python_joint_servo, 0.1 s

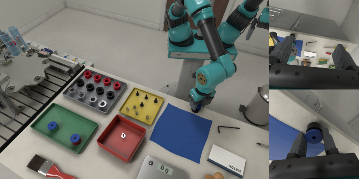R joints -15 47 86 -24 54 5, 703 -136 42, 1 0 -100, -42 91 0, 38. L joints -33 27 84 -17 80 17, 573 60 320, 0 0 -100, 35 94 0, 94. Camera 1213 -367 731, -64 -8 -76, -10 100 -2
right.servo_j([-0.254, 0.818, 1.502, -0.423, 0.951, 0.088])
right.gripper.move(0.038)
left.servo_j([-0.573, 0.466, 1.472, -0.294, 1.404, 0.298])
left.gripper.move(0.094)

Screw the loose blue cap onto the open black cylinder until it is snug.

right.servo_j([-0.251, 0.822, 1.503, -0.420, 0.944, 0.084])
right.gripper.move(0.025)
